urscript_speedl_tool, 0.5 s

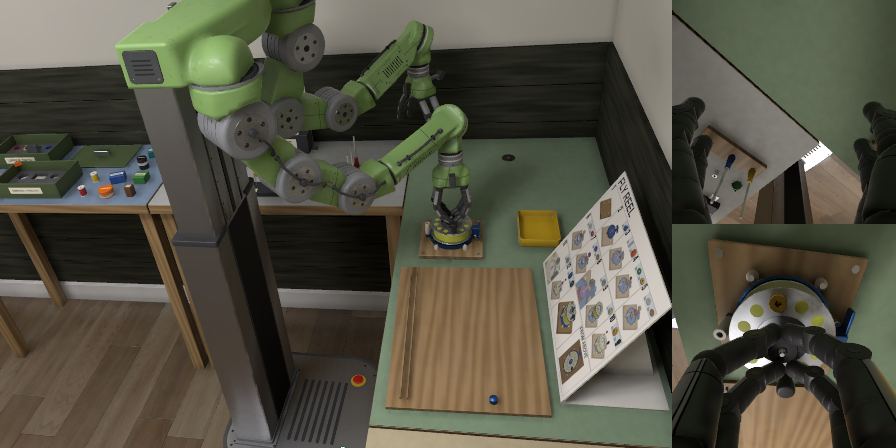R 186 962 1337, 0 99 -10, 100 0 -4, 0, tips 19 -8 146, 18 5 145, -18 8 147, -18 -7 146. L 146 862 1669, 0 100 0, 54 0 -84, 126, tips 18 74 147, 18 -74 147, -18 -74 147, -18 74 147. Base. Camera 1041, -7 58 81, 99 12 0

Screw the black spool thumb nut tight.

speedl(in_tool([0.000, -0.002, -0.012, 0.01, 0.00, 0.04]), a=5) # right
rq_move(228) # right
set_thumb([0.000, 0.002, 0.000]) # right
set_index([0.000, 0.000, -0.001]) # right
set_middle([0.000, -0.002, -0.001]) # right
set_ring([0.000, 0.001, -0.001]) # right
speedl(in_tool([0.000, 0.000, 0.000, 0.00, 0.00, 0.00]), a=5) # left
rq_move(0) # left
set_thumb([0.000, 0.000, 0.000]) # left
set_index([0.000, 0.000, 0.000]) # left
set_middle([0.000, 0.000, 0.000]) # left
set_ring([0.000, 0.000, 0.000]) # left
set_base([0.000, 0.000, 0.000])
